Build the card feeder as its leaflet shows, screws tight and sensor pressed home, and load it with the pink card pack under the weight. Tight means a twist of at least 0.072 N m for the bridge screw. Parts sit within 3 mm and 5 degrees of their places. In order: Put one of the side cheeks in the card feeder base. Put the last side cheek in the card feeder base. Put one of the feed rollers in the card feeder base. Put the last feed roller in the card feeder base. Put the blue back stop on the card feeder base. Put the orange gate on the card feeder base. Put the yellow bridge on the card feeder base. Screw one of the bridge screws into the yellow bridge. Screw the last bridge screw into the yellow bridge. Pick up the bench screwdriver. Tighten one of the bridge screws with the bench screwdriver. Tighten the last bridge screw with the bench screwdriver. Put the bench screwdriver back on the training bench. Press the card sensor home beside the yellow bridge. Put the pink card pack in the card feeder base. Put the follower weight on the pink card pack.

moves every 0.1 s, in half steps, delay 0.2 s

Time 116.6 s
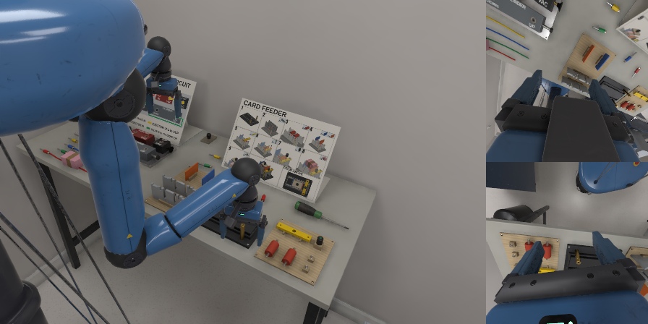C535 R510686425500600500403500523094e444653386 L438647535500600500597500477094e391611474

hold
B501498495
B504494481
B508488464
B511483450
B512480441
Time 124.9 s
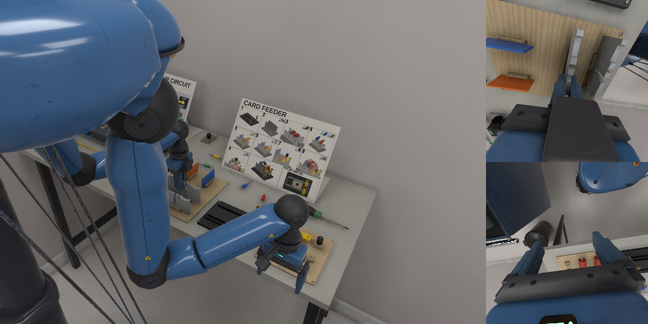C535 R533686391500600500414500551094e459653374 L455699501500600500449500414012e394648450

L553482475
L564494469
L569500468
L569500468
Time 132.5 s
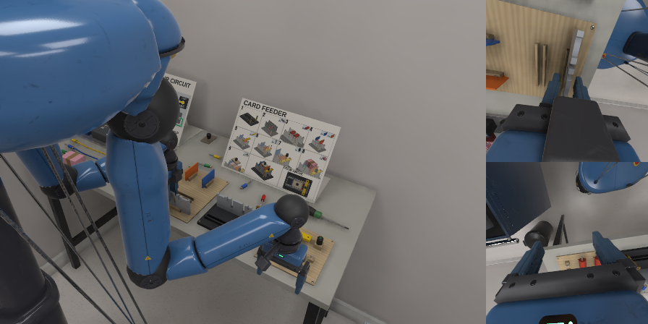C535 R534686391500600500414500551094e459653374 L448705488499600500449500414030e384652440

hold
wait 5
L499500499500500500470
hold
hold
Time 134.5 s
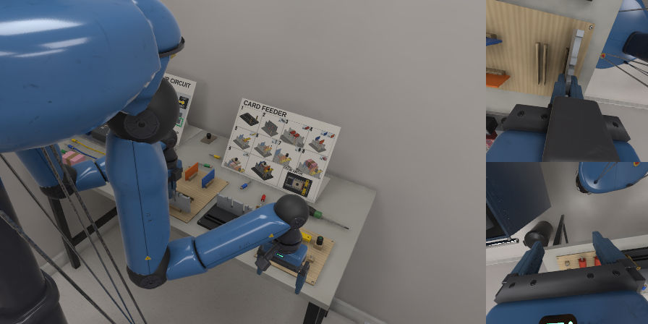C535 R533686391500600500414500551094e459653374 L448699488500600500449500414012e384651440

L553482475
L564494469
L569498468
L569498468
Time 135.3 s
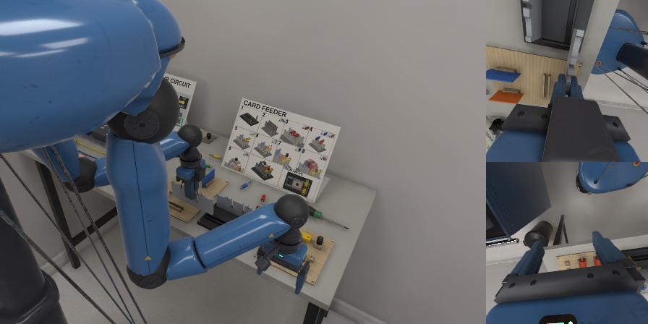C535 R533686391500600500414500551094e459653374 L472694476499600500449500414012e402647443

L569498468
L569498468
L569500468
L565504467
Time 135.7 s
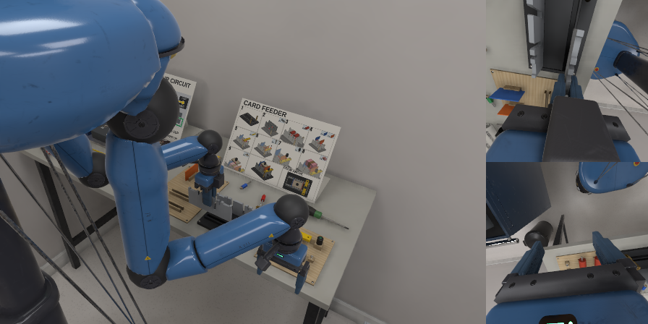C535 R533686391500600500414500551094e459653374 L487693469499600500449500414012e413642444

L546514477
L525520487
L508520497
L500516500
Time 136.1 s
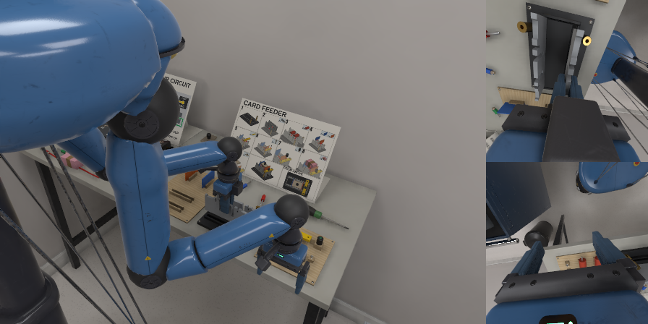C535 R534686391500600500414500551094e459653374 L499696463499600500449500414012e422637443

L497510500
hold
hold
hold
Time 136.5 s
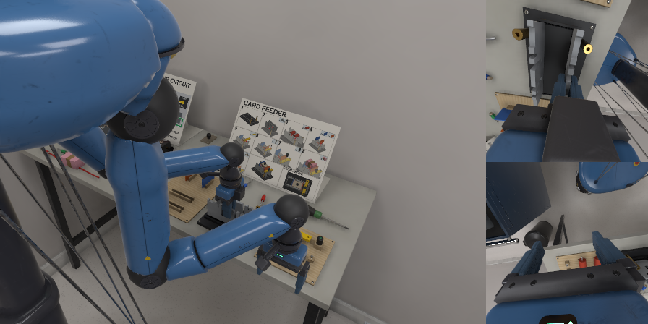C535 R533686391500600500414500551094e459653374 L500699463499600500449500414012e422637443

hold
hold
hold
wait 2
L500500500
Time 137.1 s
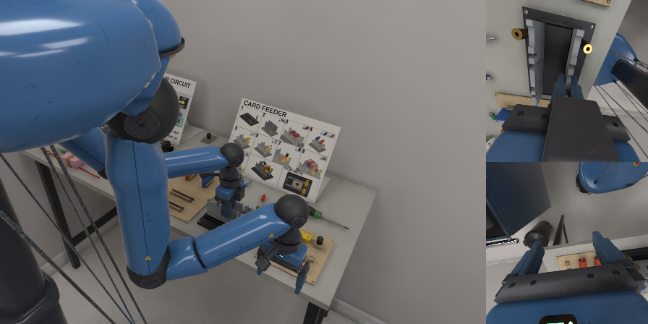C535 R533686391500600500414500551094e459653374 L500699463499600500449500414012e422637443

hold
L499502501
L499504501
L499508501
L500510500
L500512500
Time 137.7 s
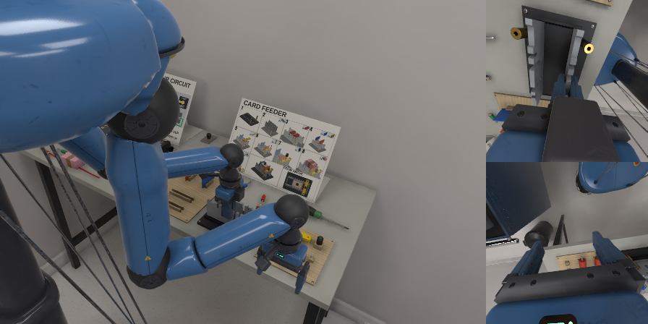C535 R533686391500600500414500551094e459653374 L500700463499600500449500414012e422637443

L500512500
L500510500
L500506500
L500504500
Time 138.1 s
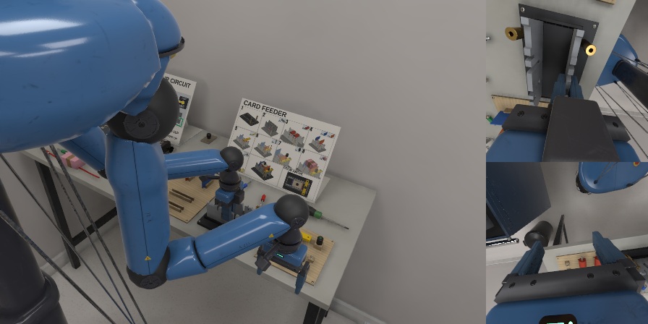C535 R533686391500600500414500551094e459653374 L500703463499600500449500414012e422636443

hold
hold
hold
hold
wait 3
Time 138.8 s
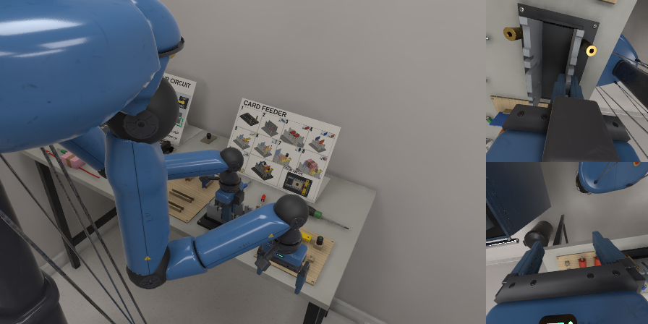C535 R533686391500600500414500551094e459653374 L500703463499600500449500414012e423636443

hold
L500504500500500500518
hold
hold
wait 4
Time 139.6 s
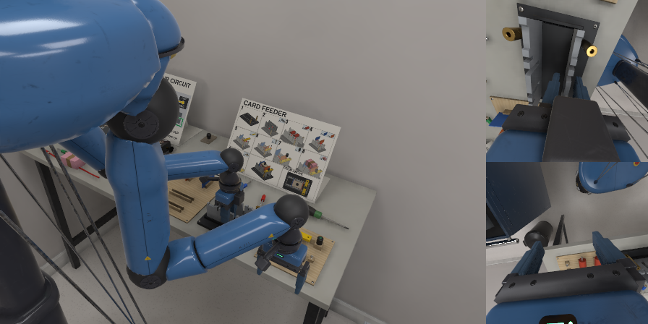C535 R533686391500600500414500551094e459653374 L500704463499600500449500414030e423636443

L499498499
hold
hold
hold
R500500503500500500460 L500490500
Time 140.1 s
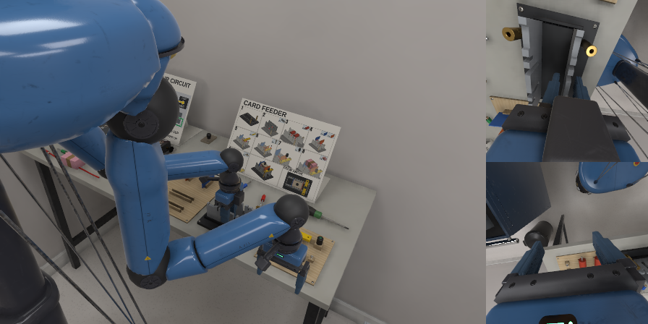C535 R533686391500600500414500551094e459653374 L500704463499600500449500414030e422636443

R500502508500500500460 L500478500
R501502517500500500460 L500458500
R500504524 L497446503500498500500
R499506531500500500461 L494450513500490500500
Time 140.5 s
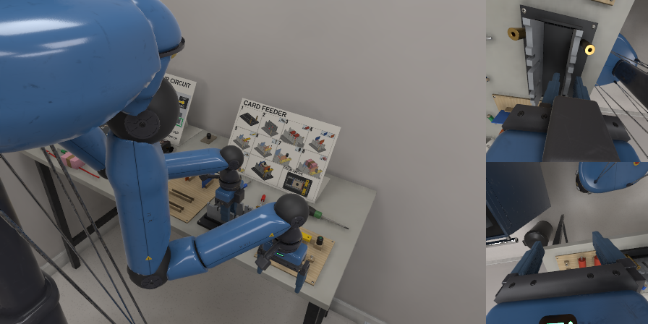C535 R534686393500600500414500551081e460653374 L500699463499600500449500414030e422637443

R499506537 L489464527500480500500
R500506538 L485482538500472500500
R502506537 L484494542499466501500
R502508537 L484498545499464501500
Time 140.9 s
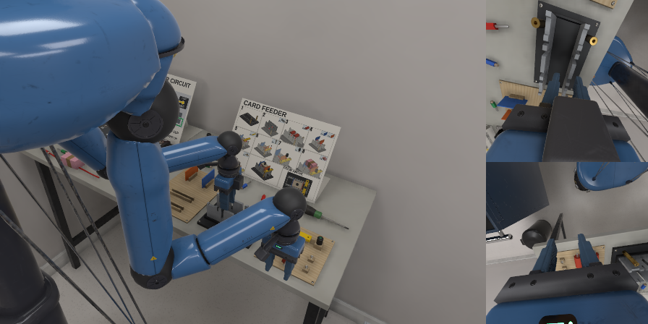C535 R534688401500600499414500551042e462653375 L498690468500600500461500408030e421637445

R502508537 L484498548500464500500
R500506538 L482498546500466500500
R499506537 L484498545500466500500
R500506535 L484500545501464499500
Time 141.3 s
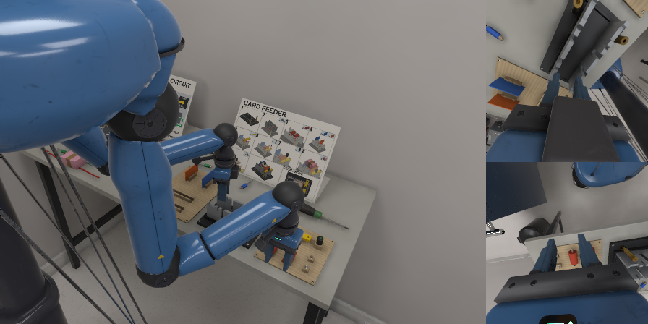C535 R534689409500600499414501551042e465653376 L494690478499600499488499401030e419637449

R502506537 L482500546500464500500
R502506540 L482500546501464501500
R502508540 L482498546501466501500
R500508538 L481500545500466500500
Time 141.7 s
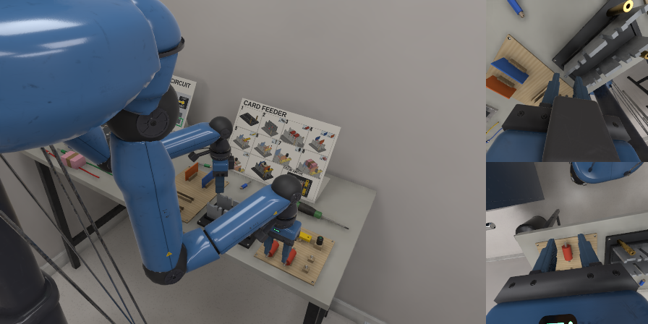C535 R534691418500600499414501551042e468653378 L490690489500600500515500401030e418637453

R499506537 L481498545500464500500
R499506537 L482498546500464500500
R500508538 L482498546500466500500
R500508538 L482498546500466500500
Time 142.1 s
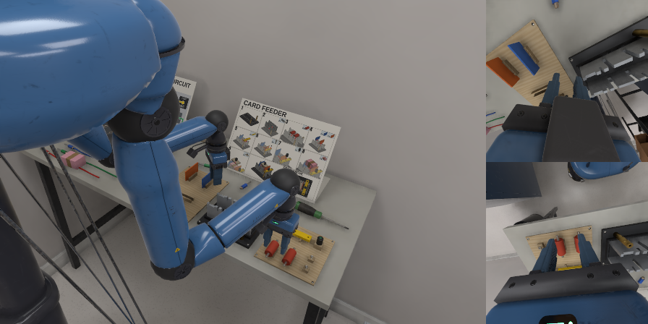C535 R534693426500600499414500551042e471653380 L486690499500600499541500409030e418636458

R500506538 L482498546500464500500
R502506537 L482498546500464500500
R502510534 L481498545501466501500
R500516527 L482498543503466500500
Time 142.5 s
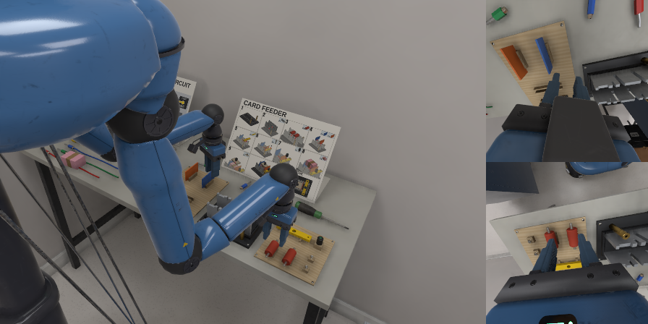C535 R535695434500600499414500551042e475652384 L482690509500600499564499423030e417634463

R499520518 L484500542500466500500
R500524508 L484498539500470500500
R500522503 L487496532500476500500
R499516499 L491498522500484500500
